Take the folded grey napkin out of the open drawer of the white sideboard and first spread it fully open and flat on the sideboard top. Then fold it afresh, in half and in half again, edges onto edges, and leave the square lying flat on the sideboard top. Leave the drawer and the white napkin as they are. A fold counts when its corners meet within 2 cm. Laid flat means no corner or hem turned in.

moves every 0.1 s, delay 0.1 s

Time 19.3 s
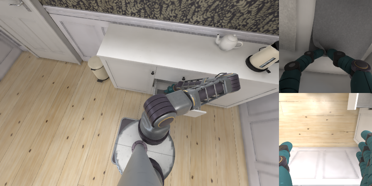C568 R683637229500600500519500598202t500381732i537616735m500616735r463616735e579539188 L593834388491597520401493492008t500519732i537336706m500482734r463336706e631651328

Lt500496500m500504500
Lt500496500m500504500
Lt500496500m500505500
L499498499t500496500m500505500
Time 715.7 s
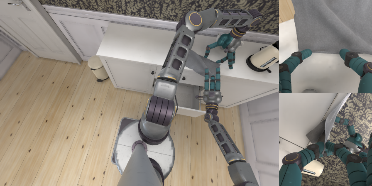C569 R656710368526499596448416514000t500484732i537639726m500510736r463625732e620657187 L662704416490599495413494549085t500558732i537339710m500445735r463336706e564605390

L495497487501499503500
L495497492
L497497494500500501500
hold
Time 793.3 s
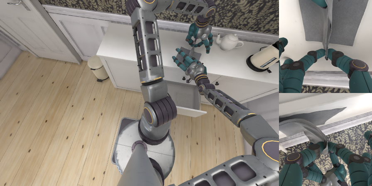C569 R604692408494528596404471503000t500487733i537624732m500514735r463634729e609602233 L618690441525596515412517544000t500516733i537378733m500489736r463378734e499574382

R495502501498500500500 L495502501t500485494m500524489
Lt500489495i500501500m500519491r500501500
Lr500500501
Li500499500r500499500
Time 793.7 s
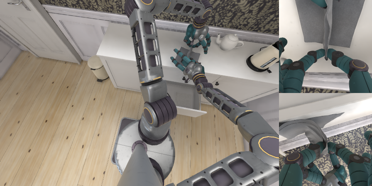C569 R601694409494531595404471503000t500487733i537624732m500514735r463634729e607601236 L616692443525596515412517544000t500516733i537377733m500489736r463377733e498575383

hold
R498498499
hold
hold
hold
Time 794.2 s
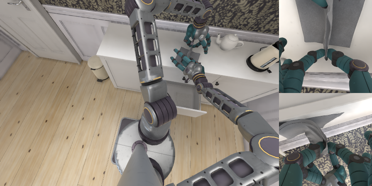C569 R601694409494531595404472503000t500487733i537624732m500514735r463634729e607601236 L616692443525596515412516544000t500516732i537376733m500489736r463376733e498575383

hold
hold
hold
R499498499
L499498499
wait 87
R496499501 L496499501
R494501502499500499500 L493502502
R491504503497500499500 L490505504499500499500
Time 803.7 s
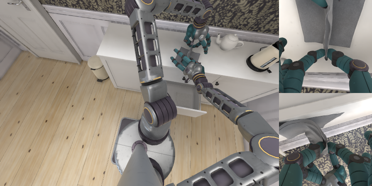C569 R601694409494531595404471503000t500487733i537624732m500514735r463634729e607601236 L616692443525596515412516544000t500516732i537376733m500489736r463376733e498575383

R490506504497500500500 L488506505
R489507505497499500500 L486507505499500500500t500487495i500500499m500521491
R489507505496499500500 L487507504499500500500
R490506505496500499500 L487507505498500500500t500485494m500524489r500499499
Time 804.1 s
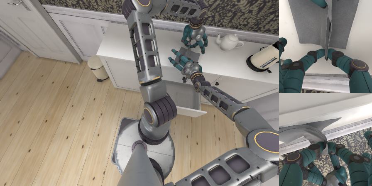C569 R597698411493534594404472503000t500487733i537624732m500514735r463634729e605600240 L612696445526596514412517544000t500516732i537376733m500489736r463376733e495577383

R489506504496500499500 L487507506t500486495i500500501m500522490r500501500
R488507504496500499500 L487508505499500500500t500485494m500524489r500500499
R490508504496500500500 L488509504499500500500t500486494i500502501m500522490r500501500
R489508505496500500500 L489509504t500487495i500501500m500521491
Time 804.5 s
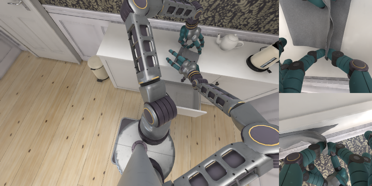C569 R593702413493540592404473505000t500487733i537624732m500514735r463634729e601598245 L607700447526596511412518544000t500516733i537376733m500489736r463377732e492581384

R491508504496500499500 L490509504499500499500t500485494m500524489r500499500
R492506503497500499500 L491508503t500488495m500519491r500500501
R493505502497500499500 L492506503t500487495m500521491
R495504500 L495503501500500500500t500485494m500524489r500500501
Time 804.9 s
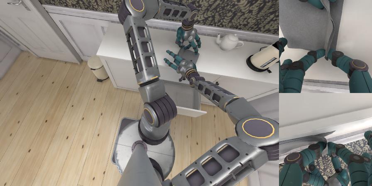C569 R590706415493544589404474505000t500487733i537624732m500514735r463634729e598597250 L603705449526596509412520543000t500516733i537377733m500489736r463376732e489585385

R497501500 L496501500t500488495m500519491r500501500
R498500499499500500500
Lr500500499
hold
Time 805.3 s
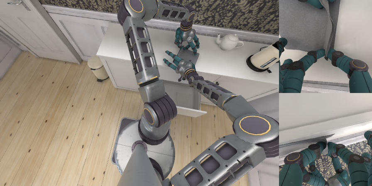C569 R589708416493546588404474506000t500487733i537624732m500514735r463634729e596597252 L601706450527596509412520543000t500516733i537377733m500489736r463378733e488586385

hold
L499498500r500499500
Li500499500
R498498500
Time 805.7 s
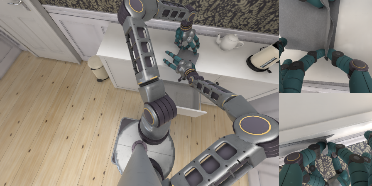C569 R589708416493547588404474506000t500487733i537624732m500514735r463634729e596597252 L601706450526596509412520543000t500516733i537377733m500489736r463376732e488586385

hold
hold
hold
hold
R499498499
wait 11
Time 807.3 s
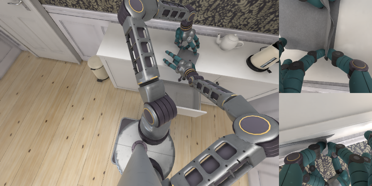C569 R589708416493547588404474506000t500487733i537624732m500514735r463634729e596597252 L601706450526596509412520543000t500516733i537376733m500489736r463376732e488586385

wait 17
R500498499 L499498498
R501498498 L500498498
R502499497 L502498498
R502499497 L502499498e502510505
R502499498 L502499497e502510505
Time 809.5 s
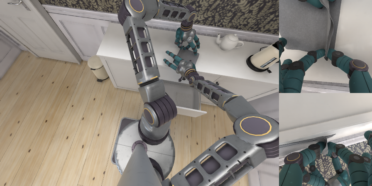C569 R590708415493547588404474506000t500487733i537624732m500514735r463634729e596597251 L602707449526596509412520543000t500516733i537376733m500489736r463376732e489586386

R501499498 L501499498e503507504
R500499498 L501498498e504504503
R500498498 Le503504503
L500498499
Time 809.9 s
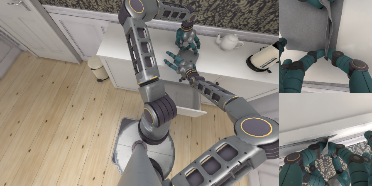C569 R591708415493547588404474506000t500487733i537624732m500514735r463634729e597598250 L603707449526596509412520543000t500516733i537376733m500489736r463376732e489587386

hold
hold
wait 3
L498497499
hold
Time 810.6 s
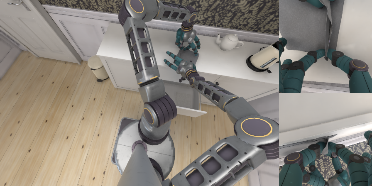C569 R591709415493547588404474506000t500487733i537624732m500514735r463634729e598598250 L603707449526596509412520543000t500516733i537376733m500489736r463376732e489588386

hold
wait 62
R500497499 L499497499
R504492497502500500500 L504492496
R509486493505501500500 L510486493501500500500
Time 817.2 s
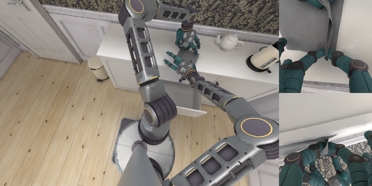C569 R591708415493547588404474506000t500487733i537624732m500514735r463634729e598598250 L603707449526596509412520543000t500516733i537376733m500489736r463376732e489587386

R516479489507501500500 L517477490502500501500t500487495m500521491
R520475487509500501500 L521472488502500501500
R523473486510500501500 L525470486502500501500t500485494m500524489
R523474485510501501500 L525472486502500501500t500483493m500527487
